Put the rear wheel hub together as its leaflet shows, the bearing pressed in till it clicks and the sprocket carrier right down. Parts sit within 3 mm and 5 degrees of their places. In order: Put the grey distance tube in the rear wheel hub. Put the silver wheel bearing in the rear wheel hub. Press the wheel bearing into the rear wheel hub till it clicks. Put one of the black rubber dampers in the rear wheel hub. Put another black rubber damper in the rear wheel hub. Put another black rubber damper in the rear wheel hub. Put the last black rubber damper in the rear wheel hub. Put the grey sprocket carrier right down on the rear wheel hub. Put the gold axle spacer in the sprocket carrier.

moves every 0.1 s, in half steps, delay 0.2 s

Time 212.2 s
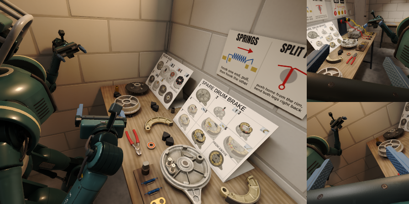C533 R460576357467508594593521531110e439624267 L399566456568508428428525435110e330629480

hold
R500496500 L500496500
R500484500e500484500 L500484500e500484500
R500470500e500468500 L500470500e501470498
R500456500e500456500 L500456500e500456500
R500446500e504450500 L500446500e499448506
R500446500e505450498 L500446500e499448506
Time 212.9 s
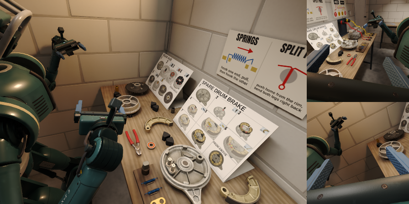C533 R460571357467508594593521531110e439621266 L399561456568508428428525435110e330626480

R500454500e503454499 L500454500e501456503
R500460500e500460500 L500460500e500460500
R500460500e499460502 L500460500e501460498
R500458500e497458501 L500458500e499458497
R500456500e498456499 L500456500e501456498
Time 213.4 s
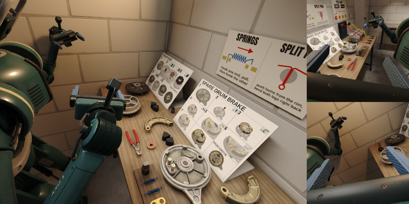C533 R460559357467508594593521531110e440609266 L399549456568508428428525435110e330613481

R500456500e500456500 L500456500e500456500
R500460500e498458499 L500460500e501458498
R500470500e493466501 L500470500e500468491
R500484500e493480501 L500484500e500482491
hold
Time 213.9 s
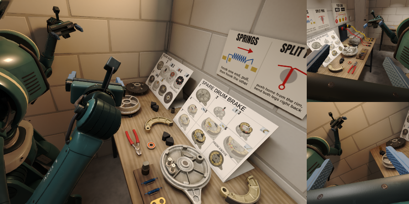C533 R460548357467508594593521531110e439597266 L399538456568508428428525435110e330602481

hold
L500498500
hold
hold
B502498501
B506493504
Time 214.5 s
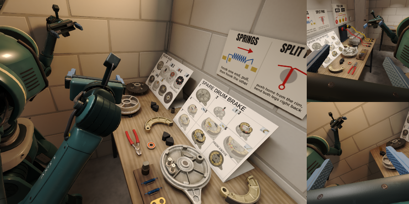C533 R460547357467508594593521531110e438595267 L399536456568508428428525435110e330600480

B511487508
B516481512
B520476515
B524471517
B527468519
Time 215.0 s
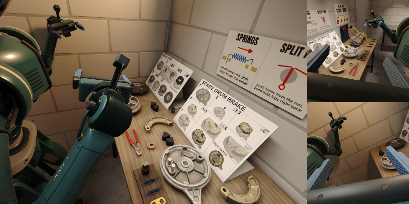C533 R466546357465508593592521532110e446595266 L402536455570508429430525434110e333600477

B530465521
B531464522
B531464522
B530466521
B528468520
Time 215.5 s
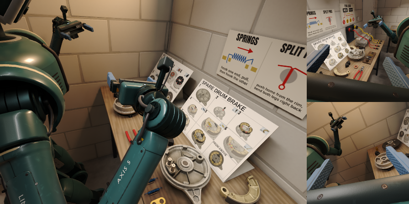C533 R487546356459508591590521539110e474595264 L417536449575508434435525429110e346600466

B525471518
B521475515
B516480512
B512486509
B507492505
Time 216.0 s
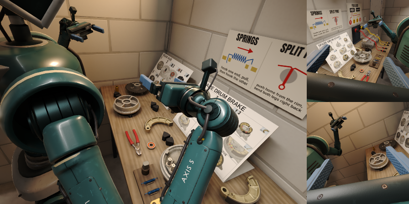C533 R508547357452508588587521545110e501595264 L432536445579508440440525424110e360600458

hold
hold
hold
hold
hold
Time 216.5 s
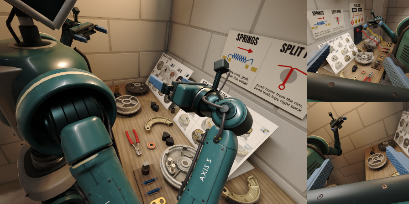C533 R512546357451508587586521547110e507595265 L435536444580508441441525423110e363600455

R505524511496502499495
R508550523492506497485
R514578539490510498500
R519598550486512495488
R523610555483514496500
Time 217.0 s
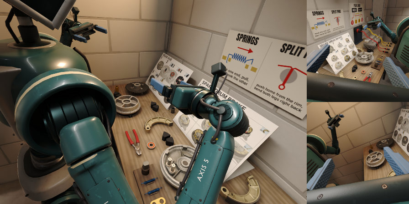C533 R513551360453511587587522544097e506596265 L435536444580508441441525423110e363600455

R525614559482514495490
R525610566480516493500
R526608574479518492493
R529602584477520494500
R531592592476520493496e539514559
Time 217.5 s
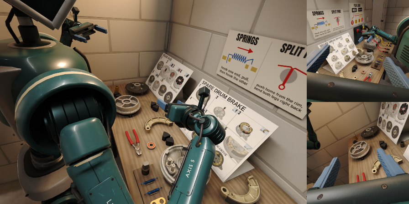C533 R519579375464525590592524531076e505598266 L435536444580508441441525423110e363600455

R530582599474522492500e541522580
R531572605474524492500e539526598
R531560609474524492500e536526613
R532550615472524490500e531522629
R534542619471524492500
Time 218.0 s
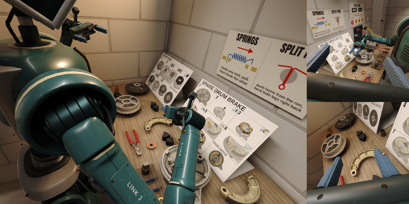C533 R526603399482546587597522509065e514602282 L435536444580508441441525423110e363600455

R534536619471524492503
R531534619472524490500
R531532619472526490497
R533532616472526490500
R533534613472524490500
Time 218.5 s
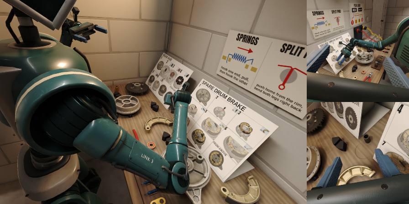C533 R534615430502567575598514485068e520604318 L435536444580508441441525423110e363600456

R528540600476522493500
R521544581480518493506
R514546546
R506540516497504498500
R503526500
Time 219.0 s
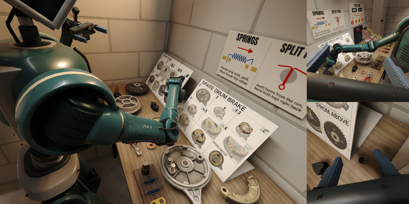C533 R542626457519581556594502465064e515593352 L435536444580508441441525423110e363600456

R501510498500502500500
hold
hold
hold
hold
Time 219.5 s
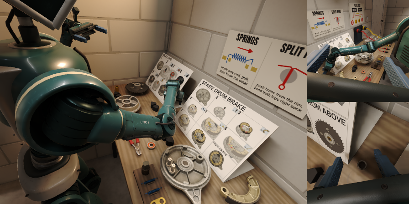C533 R543631459521581554593500463064e513593355 L435536444580508441441525423110e363600456

R499514492500500500485
R495530482500500500482
R495544482
R496544492
R500542497
R500536500
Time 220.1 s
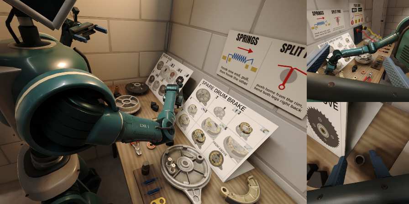C533 R542638456521581554593500463046e513596352 L435536444580508441441525423110e363600456

R500522500
hold
hold
R500498500500500500465
hold
hold
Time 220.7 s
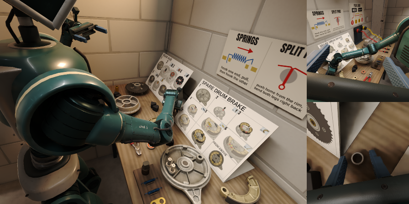C533 R542644456521581554593500463046e511598352 L435536444580508441441525423110e363600456

hold
hold
hold
hold
hold
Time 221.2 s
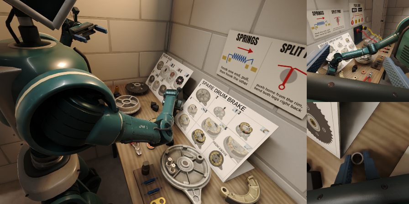C533 R542644456521582554593500463023e511598352 L435536444580508441441525423110e363600456

R500478500
R498454499500498500500
R493426500500496500500e512488496
R478414499500492500500
R444422500500486500500
R412446500500480500500
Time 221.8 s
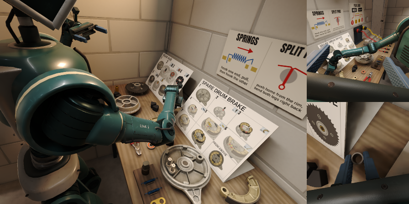C533 R541635456521581554593500464022e513597351 L435536444580508441441525423110e363600456

R388474502500478500500
R377490504499478502500
R376500503499478502500
R377502502500476500500
R375504500500476500500
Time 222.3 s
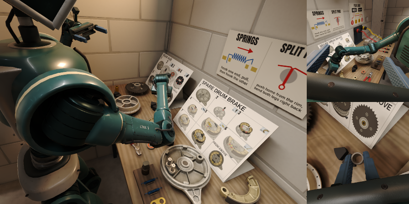C533 R518623456512581557598500480022e512598351 L435536444580508441441525423110e363600456

R374502502500476500500e463518518
R377500502500476500500e461516521
R378500503500476500500
R390500501499480502500
R405500499499484502500e488490521
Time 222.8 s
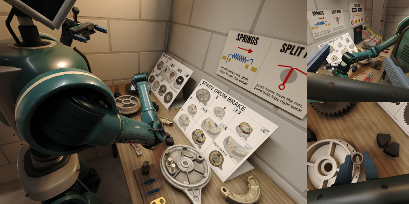C533 R486623456500581558600500501022e504603354 L435536444580508441441525423110e363600456

R440510499500488500500e499490512
R468520500e499498502
R490520500
hold
hold
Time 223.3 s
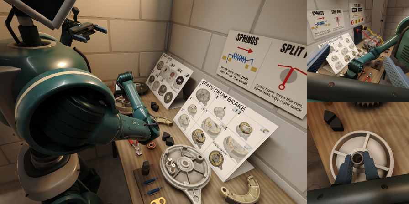C533 R465625456492582557599500514022e500602358 L435536444580508441441525423110e363600455

hold
R503508500493500500500
R503514500486500500500
R501516498484498499500
R500516500485498497500e502480518
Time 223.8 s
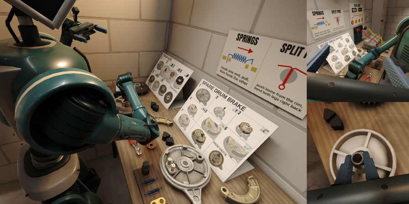C533 R465627456492583556599500514022e500602358 L435536444580508441441525423110e363600455

R500514500485500497500e504474522
R500510503487502498500e503474524
R499506504491500499500
R500504507
R500502507502500501500
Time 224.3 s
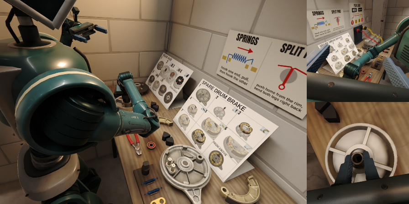C533 R465631457493590544599500514022e499597364 L435536444580508441441525423110e363600455

R499502504504500501500
R500502503512500501500
R500502500518500503500
R500502497522500503500
R499502494524500504500
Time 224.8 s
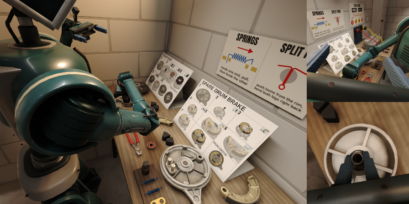C533 R465632457494589545599500514022e500597364 L435536444580508441441525423110e363600456

hold
R500504497506500502500
hold
hold
R500502497
